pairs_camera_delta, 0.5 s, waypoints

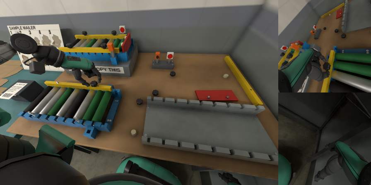R 370 438 444, 7 63 77, 40 -73 56, 96, tips 15 -12 123, 21 106 124, 4 106 125, -13 107 122, -28 104 102. L -208 -46 448, 7 63 77, -86 43 -27, 19, tips 12 -24 124, 18 -73 125, 7 -44 70, -10 -41 63, -21 -40 57. Base. Head 24 42. Camera 1248, -7 -63 -77

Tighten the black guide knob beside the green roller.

R: position x=+0 y=+0 z=+0 thumb thumb_x=+0 thumb_y=+0 thumb_z=+0 index index_x=+0 index_y=+0 index_z=+0 middle middle_x=+0 middle_y=+0 middle_z=+0 ring ring_x=+0 ring_y=+0 ring_z=+0 | L: position x=+0 y=+0 z=+0 grip=-19 thumb thumb_x=+0 thumb_y=-14 thumb_z=-2 index index_x=+1 index_y=+15 index_z=-2 middle middle_x=+0 middle_y=+0 middle_z=-1 ring ring_x=+0 ring_y=+0 ring_z=+0 little little_x=+0 little_y=+0 little_z=+0 | base forward=+0 left=+0 turn_left=+0.0 | head pan=-0.1 tilt=-0.1
